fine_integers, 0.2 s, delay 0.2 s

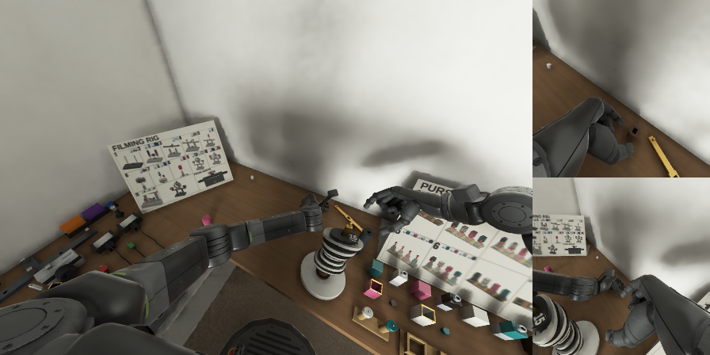R 428 -188 992, -20 50 -84, 93 37 0, 43, tips 15 7 125, 15 86 125, 7 44 74, -10 40 66, -22 39 59. L 601 -81 788, 42 -57 -70, -77 -64 6, 21, tips 15 -21 125, 15 -72 126, 7 -44 74, -10 -40 66, -22 -39 59. Base. Head 15 42. Camera 90 19 1397, 70 20 -69, 26 -97 -1
42793,-18830,99232,-14770,-21837,-4362,4344,1513,660,12459,1482,8622,12548,653,4386,7392,-992,4006,6579,-2153,3911,5921,60050,-8120,78810,23611,-10732,9468,2149,1504,-2139,12475,1475,-7205,12564,661,-4371,7413,-956,-4017,6637,-2164,-3932,5936,0,0,0,2639,7243

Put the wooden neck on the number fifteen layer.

42807,-18825,99228,-14769,-21836,-4364,4345,1571,680,12458,1461,8651,12541,654,4387,7402,-993,4006,6591,-2133,3913,5926,60636,-8749,78812,24399,-12740,7640,2173,1524,-2204,12474,1465,-7218,12561,657,-4366,7417,-956,-4020,6651,-2132,-3946,5889,-1,3,0,2662,7244
